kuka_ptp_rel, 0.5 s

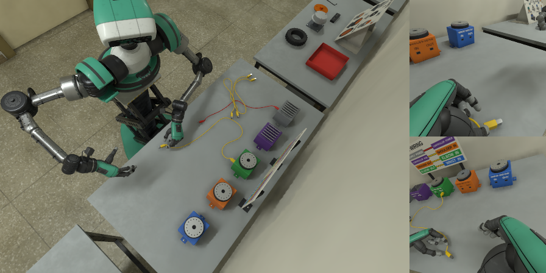R joints 94 119 -95 120 135 -57 12, 327 -353 190, -14 81 -57, 96 -4 -29, 96, tips 15 -12 123, 21 106 124, 4 106 125, -13 107 122, -28 104 102. L joints 44 28 -69 117 33 -53 65, 362 -133 42, -23 -52 -82, -91 42 -1, 14, tips 15 -27 124, 15 -68 126, 6 -44 74, -10 -40 66, -22 -40 59. Torso joints 258. Base. Camera 770 -453 1207, -22 38 -90, 77 64 9

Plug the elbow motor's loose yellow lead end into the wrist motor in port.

L: PTP_REL {A1 -1.49, A2 -0.06, A3 -0.63, A4 0.10, A5 -1.56, A6 0.48, A7 0.50}
L: GRIP(14.0)
